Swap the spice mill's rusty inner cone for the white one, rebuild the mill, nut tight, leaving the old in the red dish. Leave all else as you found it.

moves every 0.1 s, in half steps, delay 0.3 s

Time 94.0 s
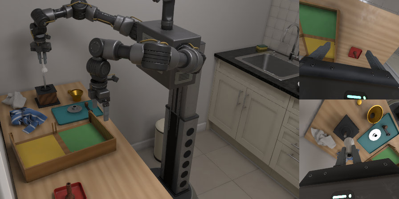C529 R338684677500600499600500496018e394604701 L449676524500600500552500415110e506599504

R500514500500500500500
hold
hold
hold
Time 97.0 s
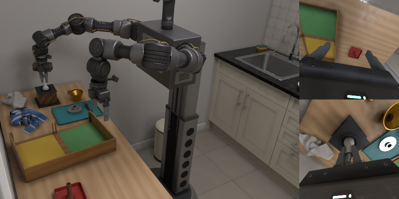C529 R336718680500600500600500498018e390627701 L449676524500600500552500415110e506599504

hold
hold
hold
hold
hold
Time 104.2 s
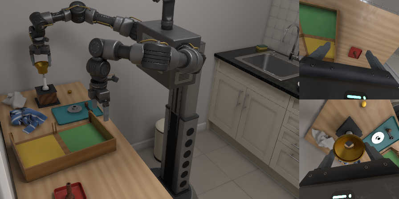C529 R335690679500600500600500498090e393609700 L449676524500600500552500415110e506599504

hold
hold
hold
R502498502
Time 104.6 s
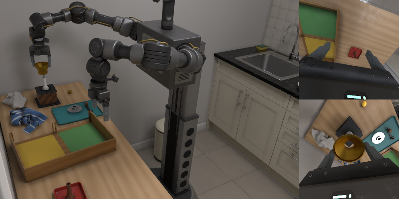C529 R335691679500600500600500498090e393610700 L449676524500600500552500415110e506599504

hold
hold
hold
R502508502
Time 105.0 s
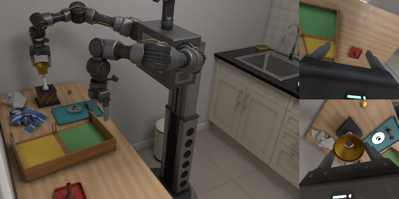C529 R335691680500600500600500498090e393610700 L449676524500600500552500415110e506599504

R502520502
R502538500
R502554498
R502564498
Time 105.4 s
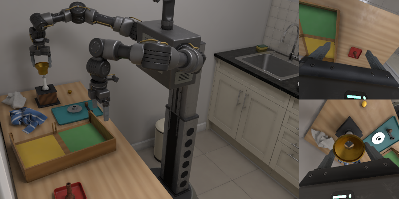C529 R335692680500600500600500498090e393610701 L449676524500600500552500415110e506599504

R502566502
R502564502
R502560500
R502546500
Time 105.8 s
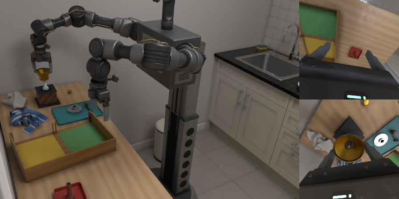C529 R336703680500600500600500498090e391616701 L449676524500600500552500415110e506599504

R500530500
R500520500
R500518500
R500516500
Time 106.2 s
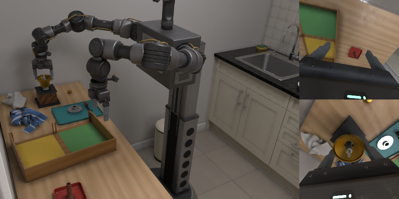C529 R336714680500600500600500498090e391623701 L449676524500600500552500415110e506599504

R500514498
R502508498
hold
hold
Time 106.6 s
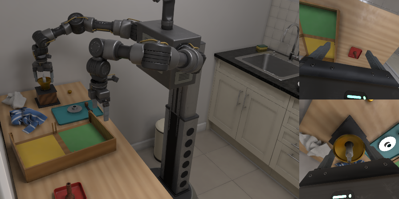C529 R335718680500600500600500498090e390626701 L449676524500600500552500415110e506599504

hold
R500498500
R500500500500500500520
hold
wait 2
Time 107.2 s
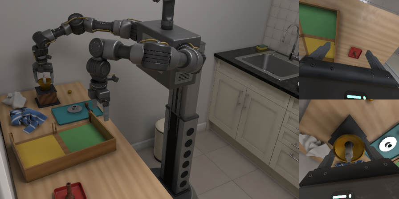C529 R336719680500600500600500498090e390627701 L449676524500600500552500415110e506599504

hold
hold
R500498500
R502484500
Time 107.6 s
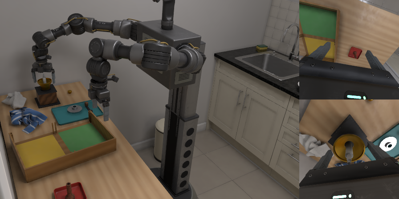C529 R336719680500600500600500498110e390627700 L449676524500600500552500415110e506599504

R502466498
R502436498
R502414498500500500460
R510418496502500500460
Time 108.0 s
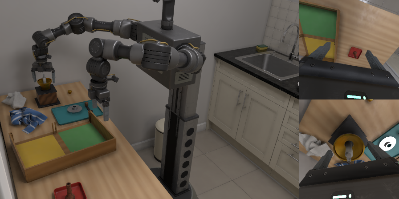C529 R336717679500600500600500498110e390626701 L449676524500600500552500415110e506599504

R522438492502500500460
R548466477
R574486463500500500462
R594498453
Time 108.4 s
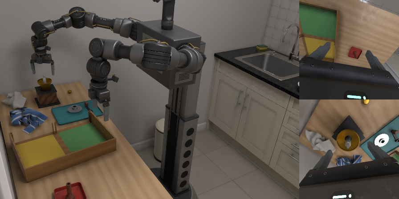C529 R337702679500600500600500498102e391618702 L449676524500600500552500415110e506599504

R601500449e512484538
R607504447e508486522
R609510447e504494512
R607528447e498510502
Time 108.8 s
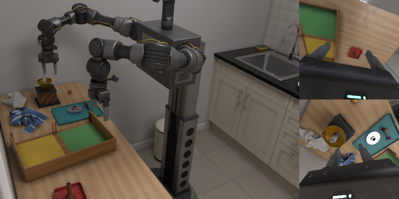C529 R352700672499600501600501498056e394614711 L449676524500600500552500415110e506599504

R599548451e492524486
R586574457e488536480
R570592465e486552472
R550606475e486572472
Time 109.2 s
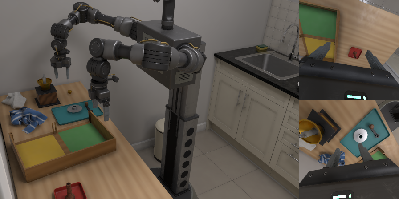C529 R373703661499600501600501498056e395613714 L449676524500600500552500415110e506599504

R536612482e488580472
R520612490e490572476
R510602496e496562480 Le500498498
R504576502e498544486
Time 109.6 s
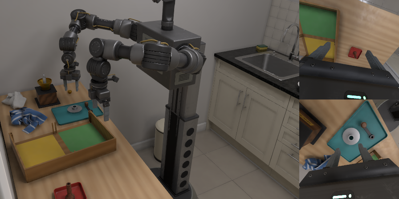C529 R385721655499600501600501498056e392623709 L449676524500600500552500415110e506600504

R500550502e500532492
R498524500
hold
hold
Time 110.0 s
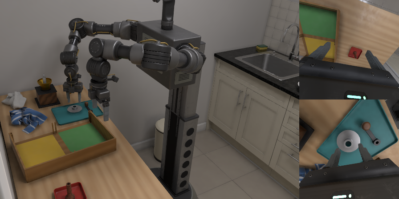C529 R387740654500600501600500498056e391635704 L449676524500600500552500415110e506599504

hold
hold
hold
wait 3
R498510500
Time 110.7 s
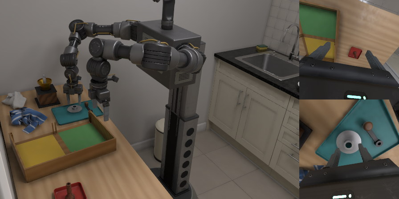C529 R387742654500600500600500498056e391637704 L449676524500600500552500415110e506599504

R498522500
R498532502
R500534502
R500530502
R500522500
R500512500
